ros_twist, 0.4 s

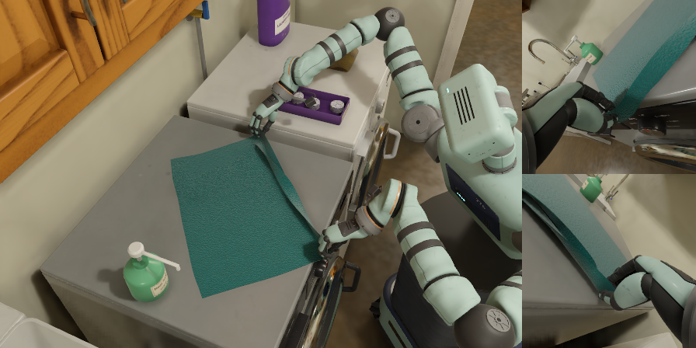R 551 -440 24, 20 3 -98, 96 16 21, 0, tips 14 37 102, 16 49 105, 4 48 103. L 556 -7 18, 17 -3 -99, -98 13 -17, 0, tips 15 -40 102, 19 -51 106, 4 -43 102. Camera 893 501 892, -23 -65 -72, -93 36 -3

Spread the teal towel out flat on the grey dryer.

right_twist: {linear: {x: -0.003, y: 0.000, z: 0.011}, angular: {x: 0.00, y: 0.00, z: 0.02}}
right_gripper: {position: 0.000}
right_thumb: {thumb_x: -0.006, thumb_y: -0.040, thumb_z: 0.016}
right_index: {index_x: 0.003, index_y: 0.027, index_z: 0.011}
right_middle: {middle_x: 0.001, middle_y: 0.011, middle_z: 0.006}
left_twist: {linear: {x: 0.000, y: 0.000, z: 0.000}, angular: {x: 0.00, y: 0.00, z: 0.00}}
left_gripper: {position: 0.000}
left_thumb: {thumb_x: 0.000, thumb_y: 0.000, thumb_z: 0.000}
left_index: {index_x: 0.000, index_y: 0.000, index_z: 0.000}
left_middle: {middle_x: 0.000, middle_y: 0.000, middle_z: 0.000}
